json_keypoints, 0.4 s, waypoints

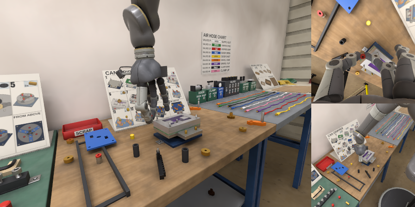R 548 138 107, 3 -4 -100, 63 -78 5, 8, tips 0 -18 175, 30 97 176, 0 13 178, -30 95 176. Base. Camera 153 340 241, 85 -48 -22, -50 -86 -6
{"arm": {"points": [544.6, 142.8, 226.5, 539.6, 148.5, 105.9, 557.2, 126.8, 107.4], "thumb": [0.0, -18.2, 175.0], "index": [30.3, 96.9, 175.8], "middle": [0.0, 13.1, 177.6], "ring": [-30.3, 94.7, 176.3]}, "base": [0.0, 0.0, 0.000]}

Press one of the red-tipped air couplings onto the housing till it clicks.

{"arm": {"points": [496.6, 52.3, 230.9, 494.7, 55.4, 110.5, 502.8, 37.2, 111.6], "thumb": [0.0, -1.1, 167.8], "index": [30.3, 96.5, 176.0], "middle": [0.0, -14.1, 164.2], "ring": [-30.3, 94.6, 176.4]}}
